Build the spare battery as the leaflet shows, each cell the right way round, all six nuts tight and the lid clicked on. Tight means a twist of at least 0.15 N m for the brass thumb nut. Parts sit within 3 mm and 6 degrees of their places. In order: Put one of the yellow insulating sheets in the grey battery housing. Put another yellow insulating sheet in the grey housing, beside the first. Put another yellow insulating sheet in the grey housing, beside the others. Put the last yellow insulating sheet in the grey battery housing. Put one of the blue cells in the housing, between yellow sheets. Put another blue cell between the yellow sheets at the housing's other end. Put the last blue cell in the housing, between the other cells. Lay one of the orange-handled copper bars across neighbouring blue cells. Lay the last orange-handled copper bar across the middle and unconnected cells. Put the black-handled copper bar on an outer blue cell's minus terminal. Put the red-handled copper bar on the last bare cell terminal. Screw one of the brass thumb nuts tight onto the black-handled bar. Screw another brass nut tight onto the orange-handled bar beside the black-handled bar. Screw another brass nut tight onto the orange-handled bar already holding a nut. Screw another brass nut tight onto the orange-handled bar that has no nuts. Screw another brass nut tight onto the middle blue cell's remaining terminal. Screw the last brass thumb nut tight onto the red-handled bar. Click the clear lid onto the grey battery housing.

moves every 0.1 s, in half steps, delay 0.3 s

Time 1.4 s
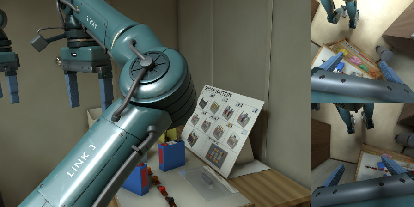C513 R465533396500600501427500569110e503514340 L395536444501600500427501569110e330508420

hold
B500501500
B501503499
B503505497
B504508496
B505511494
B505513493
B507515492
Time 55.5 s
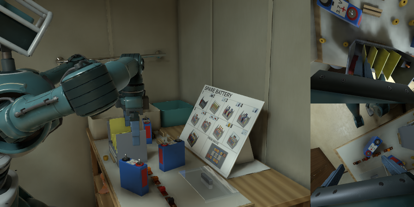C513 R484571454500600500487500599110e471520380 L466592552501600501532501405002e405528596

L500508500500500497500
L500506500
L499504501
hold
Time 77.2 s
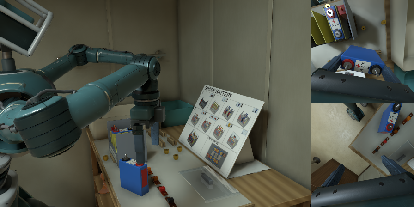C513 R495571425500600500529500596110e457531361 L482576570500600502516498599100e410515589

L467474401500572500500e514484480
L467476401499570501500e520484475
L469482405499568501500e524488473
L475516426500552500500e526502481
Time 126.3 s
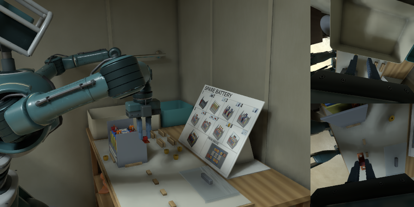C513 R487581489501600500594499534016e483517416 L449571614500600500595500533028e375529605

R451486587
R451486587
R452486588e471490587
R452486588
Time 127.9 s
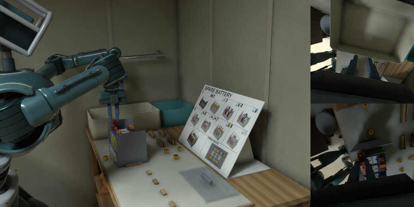C513 R453585548501600501594498534016e464522473 L449571614500600500595500533028e375529605

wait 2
R501506499
R503514500
R501514501
R500512500
R499514499
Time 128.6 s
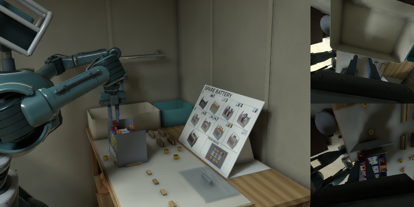C513 R454587548502600501594498534016e465523473 L449571614500600500595500533028e375529605

R500514500
R501514501
R500512500
hold
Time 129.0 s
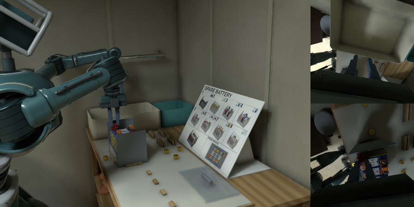C513 R453590548501600501594498534016e465524473 L449571614500600500595500533028e375529605

R500502500
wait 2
R500502500500500500515
R500502500500500500511
hold
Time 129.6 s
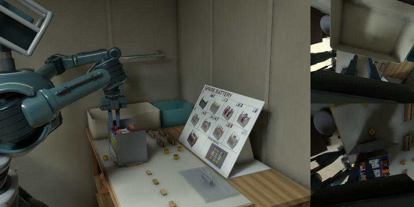C513 R453591548501600501594498534016e465525474 L449571614500600500595500533028e375529605

hold
hold
hold
R503482500
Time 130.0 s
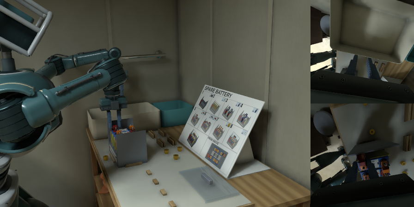C513 R453592548501600501594498534027e465525474 L449571614500600500595500533028e375529605

R509464497500498500508
R536460488500488500500
R564470477500478500500
R584490469500472500500
R595506463500466500500
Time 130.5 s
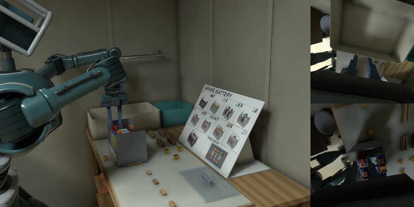C513 R455587547501600501593498536034e465524473 L449571614500600500595500533028e375529605

R598514463500466500500
R598516463500466500500
R598516463499466499500
R595516463499466499500
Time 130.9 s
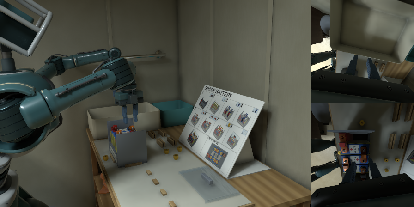C513 R477585539501600501581499559035e473525463 L449571614500600500595500533028e375529605

R597518464500466500500
R595526463500466500500
R590542466499468499500
R575560471499472499500
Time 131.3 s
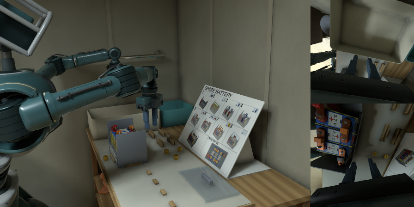C513 R499589531501600501563499578035e478531458 L449571614500600500595500533028e375529605

R554578481500480500500
R536584488501486499500
R517568495
R506544497
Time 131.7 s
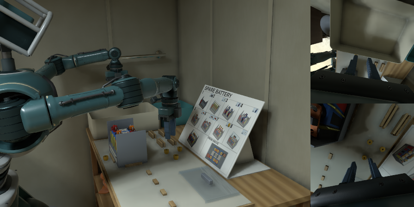C513 R516601524501600500546500589035e479541459 L449571614500600500595500533028e375529605

R500522500
R499510501500500500500
hold
hold
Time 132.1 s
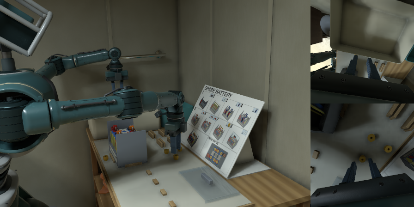C513 R518612523502600500543499590035e478547459 L449571614500600500595500533028e375529605

R500500500
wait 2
R500510500
R500518500
R500522500
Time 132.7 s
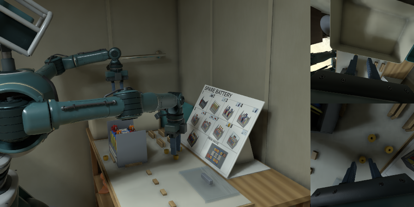C513 R518612524502600500543499590035e478547460 L449571614500600500595500533028e375529605

R500520500
R500512500
hold
hold
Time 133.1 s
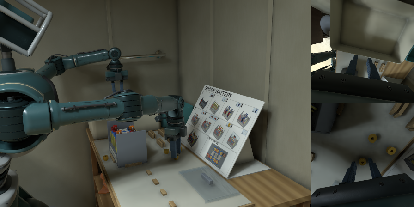C513 R518617524501600500543499590035e478550460 L449571614500600500595500533028e375529605

R500500500500500500464
hold
hold
hold
hold
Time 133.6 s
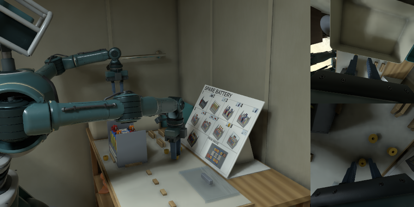C513 R518617524502600500543499590028e478550460 L449571614500600500595500533028e375529605

hold
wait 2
R497482500500496500500
R490462501500486500500
R469444505500460500500
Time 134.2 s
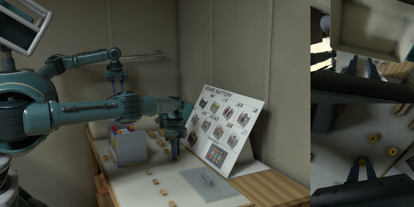C513 R518617524502600500543499590020e478550460 L449571614500600500595500533028e375529605

R443432511500434500500e512442472
R432422510500418500500e509438475
R426420510499412501500
R423420510499410501500
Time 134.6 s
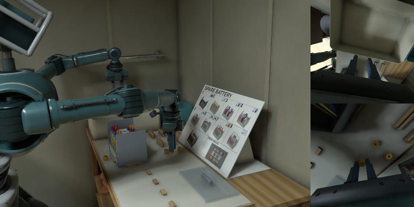C513 R511606525502600501515499599020e480541456 L449571614500600500595500533028e375529605

R423422510499410501500
R425422512500408503500
R425426512500410503500
R429458510500414500500
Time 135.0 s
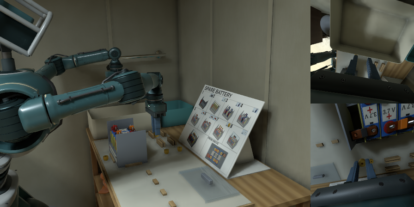C513 R494589527502600500449501586020e480530453 L449571614500600500595500533028e375529605

R436494509500424500500
R460520505500454500500
R486530503500482500500
R497524500
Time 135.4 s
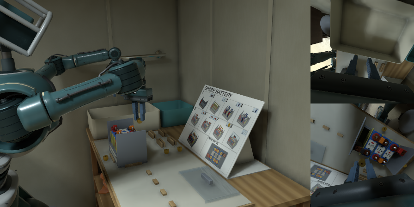C513 R480579529502600500410501544020e479526453 L449571614500600500595500533028e375529605

R499512501
R500504500
hold
hold
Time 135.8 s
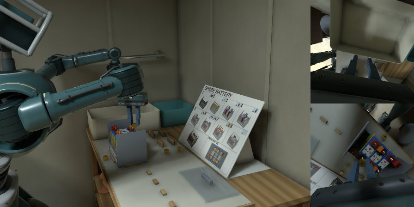C513 R477585530502600500405501530020e479529454 L449571614500600500595500533028e375529605

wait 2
R501504501
R501510501500500503500
R499512501
R500510500500500500500
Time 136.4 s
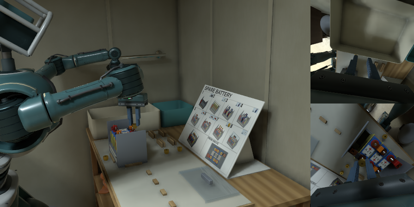C513 R477585530502600500405502530020e479529454 L449571614500600500595500533028e375529605

R500508500
R500506500
R500504500
hold
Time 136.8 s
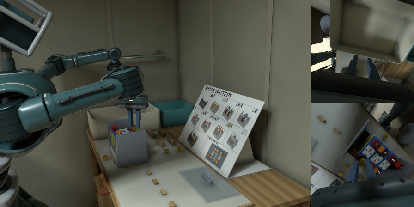C513 R477587530501600500405501530020e480530454 L449571614500600500595500533028e375529605

hold
R500504500
R500508500500508500500
R500506500500546500500
R500502500500588500500e497486500
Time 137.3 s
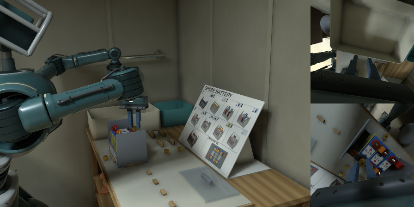C513 R477588530501600500405501530020e480531454 L449571614500600500595500533028e375529605

R500502500500606500500
R500502500499608501500
R500502500499610501500
R499502499500608500500
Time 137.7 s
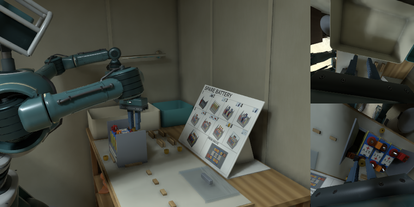C513 R477589530501600500427501569020e479529454 L449571614500600500595500533028e375529605

R499502499500608500500e496482499
R500502500499610501500
R499502499497610500500
R499502499497610500500
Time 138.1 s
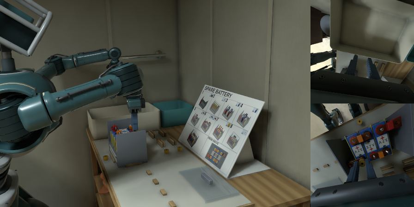C513 R477589530501600501502499600020e479526454 L449571614500600500595500533028e375529605

R497502500499608501500
R497502500499608501500e490478504
R497502500499610501500
R497502500497608500500
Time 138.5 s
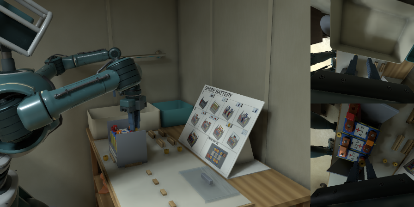C513 R477589530501600500569499573020e478523455 L449571614500600500594500533028e375529605

R497502500497608500500
R497502500500608500500
R497502500500610500500
R497502500499610501500
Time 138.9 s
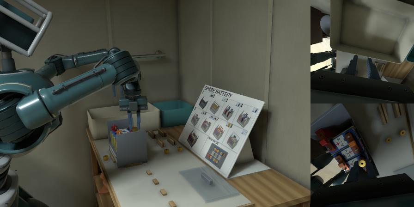C513 R477589530501600500600499498020e475519456 L449571614500600500595500533028e375529605

R497502500497608500500e481476512
R499502499497610500500
R499502499497610500500
R499502499497608500500
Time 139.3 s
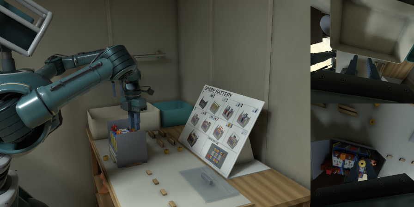C513 R477589530501600501557500418020e472513457 L449571614500600500595500533028e375529605

R499502499497608500500
R499502499497610500500e486488508
R499502499497610500500
R497502497499602501514
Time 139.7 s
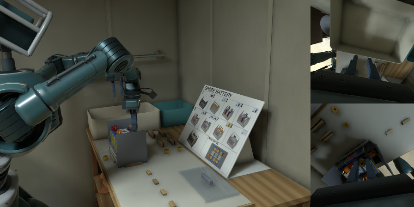C513 R477588530501600500478501402020e468509459 L449571614500600500595500533028e375529605

R497502497499562501508
hold
R501500501500502500500
hold
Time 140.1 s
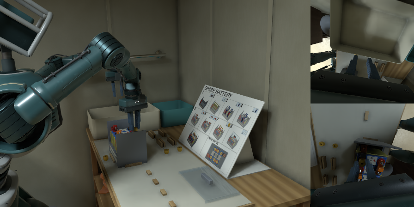C513 R477589530501600501416501445025e465506461 L449571614500600500595500533028e375529605

hold
hold
R500498500500454500500
R500496500500410500500
R503498500501396501500
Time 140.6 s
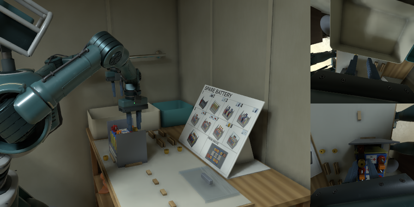C513 R477589530501600500414501448028e465506461 L449571614500600500595500533028e375529605

R501498501501394501500
R500498500501394499500
R500498500501392499500
R500498500501392501500
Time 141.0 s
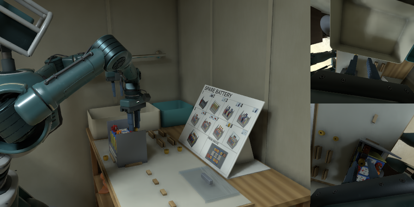C513 R477589530501600500462500407028e470511459 L449571614500600500595500533028e375529605

R503500500501392501500
R503500500501394499500
R500500500501394499500
R500500500501392501500
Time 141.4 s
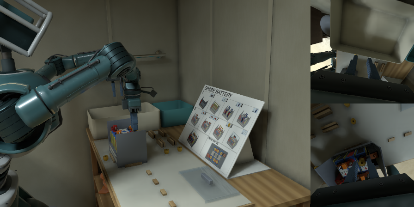C513 R477588530501600500533500406028e473514457 L449571614500600500595500533028e375529605

R501500501500392500500e507514496
R501500501501394499500
R500500500500394500500
R500500500500394500500
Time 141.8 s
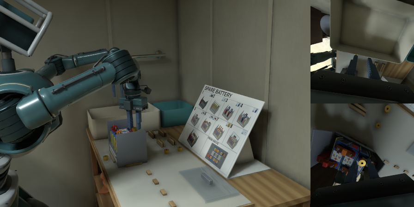C513 R477588530501600500591499460028e476519456 L449571614500600500595500533028e375529605

R501500501500392500500
R500500500501392501500
R501500499500394500500
R501500499501394499500
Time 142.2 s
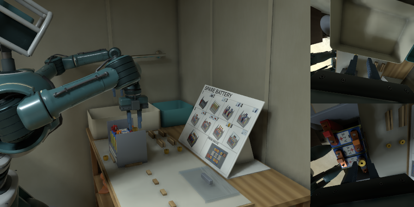C513 R477588530501600500588499548028e478524455 L449571614500600500595500533028e375529605

R499500501500392500500e503510497
R500500500500392500500
R501500501500392500500
R503500500500394500500
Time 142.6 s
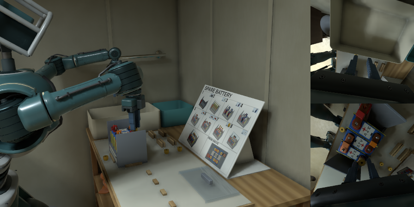C513 R477588530501600501525499597028e479527454 L449571614500600500595500533028e375529605

R500500500500394500500
R500500500501394499500
R500500500501400499500
R500500500500438500500e500500500
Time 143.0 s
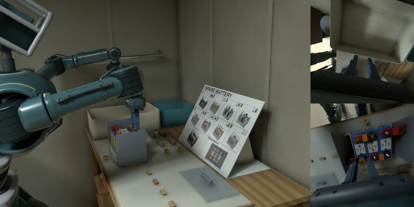C513 R477588530501600500446500584028e480530454 L449571614500600500595500533028e375529605

R500500500500480500500
hold
R500500500499500499472
hold
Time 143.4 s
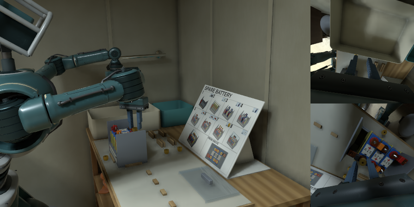C513 R477588530501600501409501541028e480531454 L449571614500600500595500533028e375529605

R503500500
hold
hold
hold
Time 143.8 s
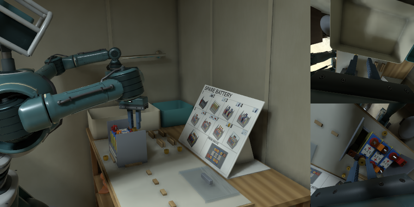C513 R477588530502600500408501540020e480531454 L449571614500600500595500533028e375529605

R501500499500546500500
R501500499500594500500
R499502499500608500500
R497502500501608501500
R497502500500608503500e496486501
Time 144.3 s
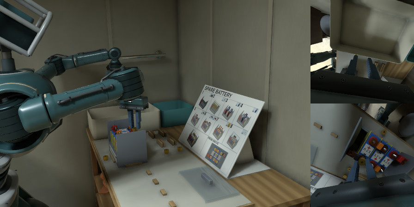C513 R478588530502600501421501561019e480530454 L449571614500600500595500533028e375529605

R494502500500608503500
R496502501501610501500
R494502503501608501500
R494502503500610503500
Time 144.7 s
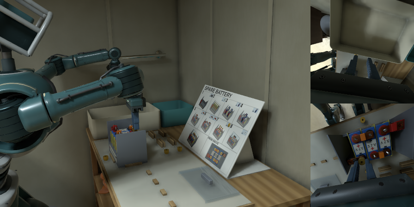C513 R478588530502600500492500600019e479527454 L449571614500600500595500533028e375529605

R494502503501610501500
R496502504501608501500e493480504
R497504503501608501500
R497504503500610500500
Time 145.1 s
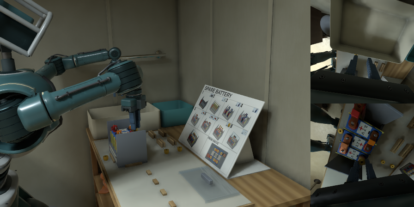C513 R478588529502600500561499579019e478525454 L449571614500600500595500533028e375529605

R499504504500610500500
R499504504500610500500
R501504504500608500500
R501504504500608500500e487480507
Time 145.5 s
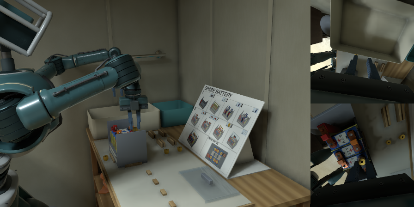C513 R477588529502600500600498498019e476520455 L449571614500600500595500533028e375529605

R500504503500610500500
R501506501500610500500
R501506501500610500500
R501506501499610501500
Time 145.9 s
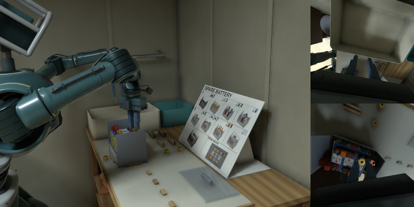C513 R477588530501600500566499424019e474516456 L449571614500600500594500533028e375529605

R501506501497608500500
R503506500497608500500e477474514
R503506497497610500500
R501506496496610499500
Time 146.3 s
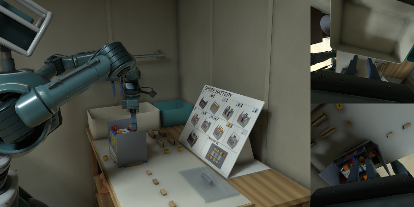C513 R476588530500600501488501401019e471512458 L449571614500600500594500533028e375529605

R500508497496602499514
R499508496497562500509
R497506497499522501500
hold
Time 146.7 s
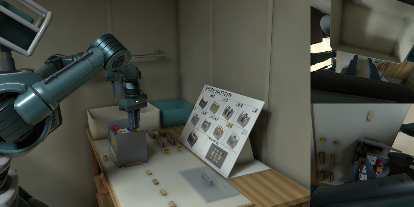C513 R477588530501600501419502442019e466506461 L449571614500600500595500533028e375529605

hold
R500500500
hold
hold
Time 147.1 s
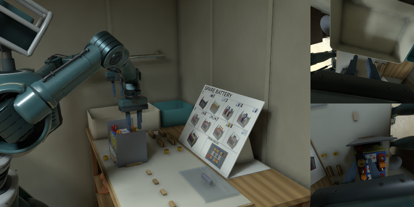C513 R477589530501600500409501458033e465506461 L449571614500600500595500533028e375529605

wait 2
R500498500500454500500
R500498500500406500500
R503498500501392501500
R501498501503392500500
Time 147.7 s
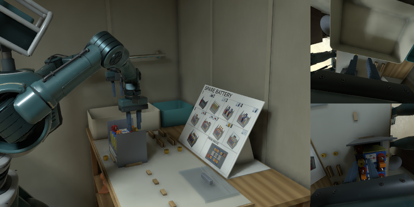C513 R477589530501600500411501454028e466507460 L449571614500600500595500533028e375529605

R501500501503392500500
R500500500500390500500
R501500499501390499500
R501500501503392500500
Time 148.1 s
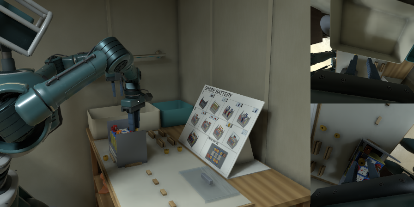C513 R477588530501600500473501404028e471512458 L449571614500600500595500533028e375529605

R500500500500392500500
R501500499500390500500
R501500501503390500500e509514494
R501500501503392500500
